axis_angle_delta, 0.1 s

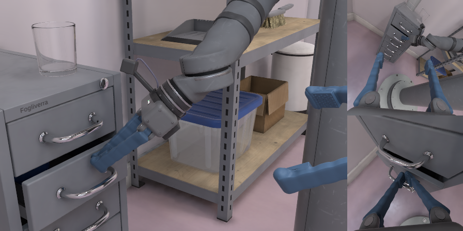R 392 -263 67, 60 -45 -66, -60 -80 0, 0. L 322 84 211, 11 -91 -40, -86 -29 42, 124. Camera 736 306 409, -63 -69 -36, -74 68 0

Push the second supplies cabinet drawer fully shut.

right position: 0.3 -1.3 0.0; rotation: -0.38 -0.26 -0.89 0.2
left position: 0.0 0.0 0.0
